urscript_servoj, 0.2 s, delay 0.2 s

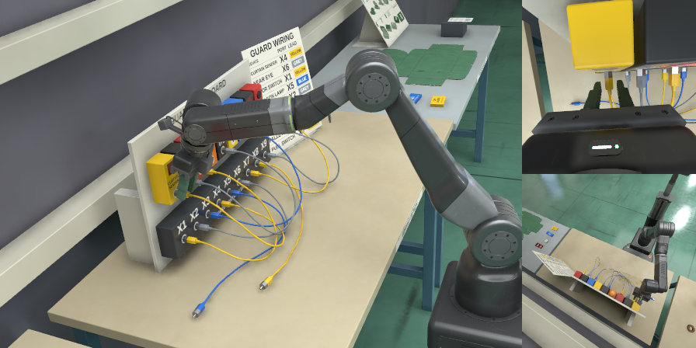R joints -19 42 52 -7 66 20, 734 141 217, 36 0 -93, 2 -100 0, 28. Torso joints 380. Base. Camera -36 1201 914, 42 -78 -46, -90 -42 -10
servoj([-0.3372, 0.7273, 0.9157, -0.1253, 1.1521, 0.3515])
rq_move(189)
set_torso([0.380])
set_base([0.000, 0.000, 0.0000])

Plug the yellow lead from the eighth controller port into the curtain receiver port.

servoj([-0.3446, 0.6014, 1.0381, -0.0770, 1.1437, 0.2086])
